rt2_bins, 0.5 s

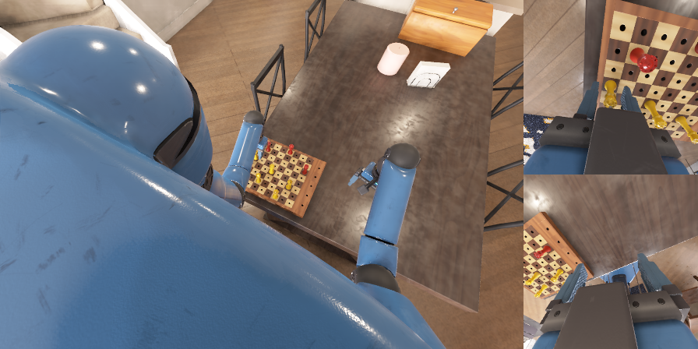R 532 -11 206, 0 0 -100, 0 -100 0, 94. L 441 435 59, 0 0 -100, 29 -96 0, 42. Camera 75 44 911, 32 31 -89, 69 -72 0

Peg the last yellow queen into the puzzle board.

0 128 128 128 128 128 128 0 128 129 163 128 128 128 140
